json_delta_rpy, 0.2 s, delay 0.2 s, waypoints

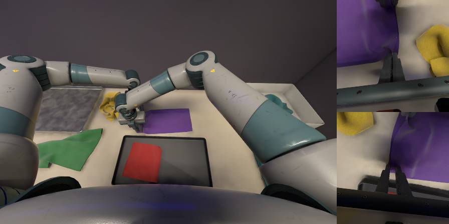R 443 189 14, 1 -5 -100, 10 -99 5, 16. L 579 192 29, 0 0 -100, -10 100 0, 2. Base. Camera 127 4 676, 56 2 -83, 3 -100 0

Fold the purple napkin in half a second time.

{"right": {"position": {"x": -0.5, "y": 6.2, "z": -3.5}, "rotation": {"roll": 0.2, "pitch": 0.3, "yaw": 0.0}, "grip": 0.18}, "left": {"position": {"x": 0.3, "y": 0.4, "z": -0.1}, "rotation": {"roll": -0.3, "pitch": 0.2, "yaw": -0.3}, "grip": 0.02}, "base": {"forward": 0.5, "left": -0.1, "turn_left": 0.0}}
